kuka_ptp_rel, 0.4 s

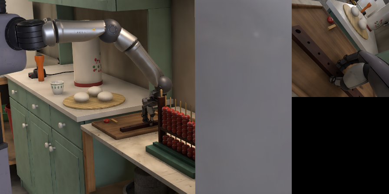R joints 95 30 -16 60 -120 62 38, 471 -359 20, 0 0 -100, 39 92 0, 19, tips 13 23 104, 20 54 105, 5 54 105, -8 34 52. Torso joints 827. Base. Camera -1053 -1510 628, 77 59 -25, 60 -80 -3

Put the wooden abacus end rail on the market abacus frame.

PTP_REL {A1 1.18, A2 -0.06, A3 -0.56, A4 0.94, A5 -0.21, A6 0.10, A7 0.01}
GRIP(4.0)
SET_ring({ring_x 0.0, ring_y 0.1, ring_z -2.6})
